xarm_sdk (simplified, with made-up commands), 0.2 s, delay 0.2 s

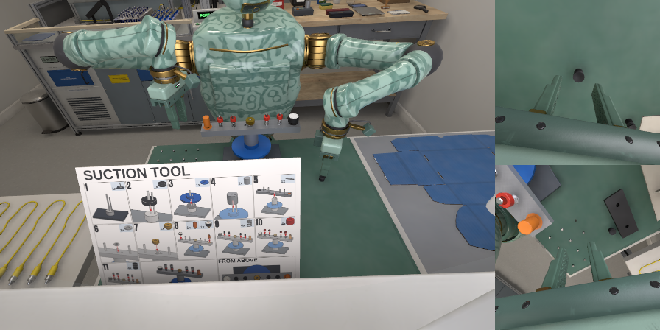R 420 -202 212, 0 -1 -100, 94 -34 0, 30. L 482 210 73, 0 -1 -100, 94 -33 0, 46. Base. Camera 986 -5 577, -72 -2 -70, 2 100 -5
right.set_servo_cartesian([420.3, -202.4, 211.6, 179.9, 0.4, 70.3])
right.set_gripper_position(229)
left.set_servo_cartesian([482.3, 210.3, 72.6, 179.8, 0.4, 70.4])
left.set_gripper_position(354)
base.move(0.0, 0.0, 0.0)

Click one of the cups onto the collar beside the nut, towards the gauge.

right.set_servo_cartesian([420.2, -202.4, 211.6, 179.9, 0.4, 70.3])
left.set_servo_cartesian([482.2, 209.9, 64.8, 179.6, 0.0, 70.3])
